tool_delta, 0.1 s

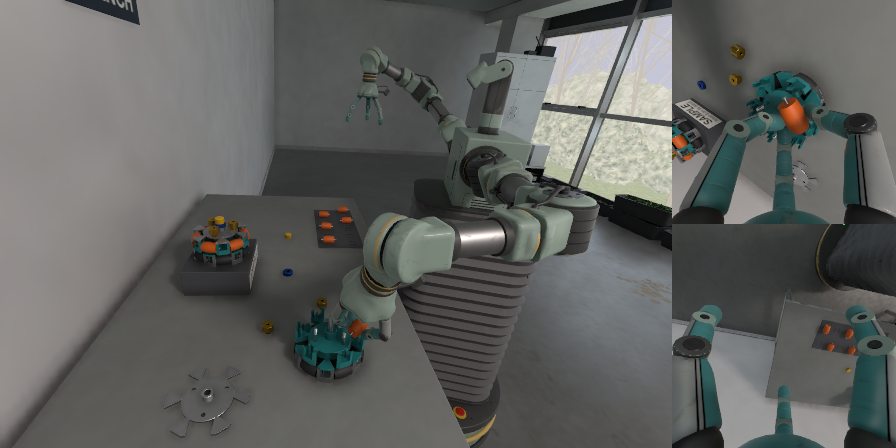R 140 147 1481, 0 100 1, -20 0 -98, 142, tips 0 -82 147, 71 41 147, -71 41 147. L 57 402 469, -16 89 42, 77 38 -51, 16, tips 0 33 146, 6 -4 144, -7 -3 146. Base. Camera 513, 3 41 91, 100 -7 0

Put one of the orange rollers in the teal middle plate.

R500500500500500500500 L491510511501500495485t500488497i493506495m507509495 B500500500
